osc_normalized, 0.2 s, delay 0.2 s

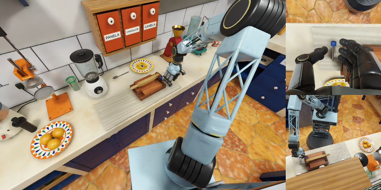R 680 -199 89, 0 1 -100, -35 94 1, 33, tips 0 -29 176, 30 26 178, 0 27 178, -30 27 178. Camera 15 188 795, 61 -12 -78, -20 -98 0

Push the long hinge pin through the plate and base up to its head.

[0.002, -0.004, -0.028, 0.000, 0.000, 0.000, 0.56, 0.000, 0.000, 0.000, 0.000, 0.000, 0.000, 0.000, 0.000, 0.000, 0.000, 0.000, 0.000]
